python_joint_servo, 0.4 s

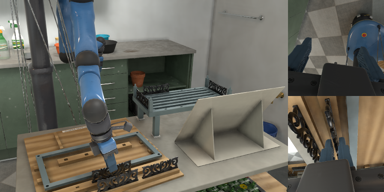R joints 99 44 41 12 -88 75, 36 -792 918, 22 3 -97, -9 100 1, 14. L joints 35 -11 115 -14 -108 -17, 268 408 900, -21 15 -97, 34 -92 -21, 94. Torso joints 777. Base. Camera -185 -1562 1492, 37 85 -37, 92 -39 2
right.servo_j([1.731, 0.763, 0.708, 0.216, -1.534, 1.311])
right.gripper.move(0.014)
left.servo_j([0.603, -0.196, 2.001, -0.251, -1.885, -0.305])
left.gripper.move(0.094)
torso.move(0.777)
base.move(0.000, 0.000, 0.000)

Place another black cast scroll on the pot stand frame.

right.servo_j([1.730, 0.763, 0.702, 0.216, -1.525, 1.310])
right.gripper.move(0.000)
